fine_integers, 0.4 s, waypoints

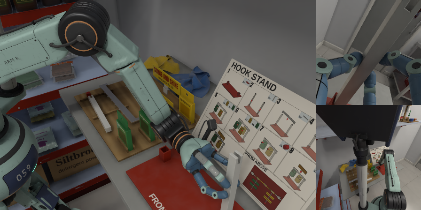R 667 -32 150, 73 -69 -2, -69 -73 1, 24, tips 0 -18 147, 17 13 147, -17 13 147. Base. Camera 641 -471 672, -23 78 -58, 97 25 -4
66735,-3245,14998,17948,-7067,17614,2409,0,-1756,14709,1701,1262,14680,-1716,1277,14686,0,0,0

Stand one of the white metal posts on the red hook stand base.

66699,-3256,14874,17965,-7067,17604,2647,0,-1985,14716,1920,1379,14686,-1878,1396,14677,-83,22,1
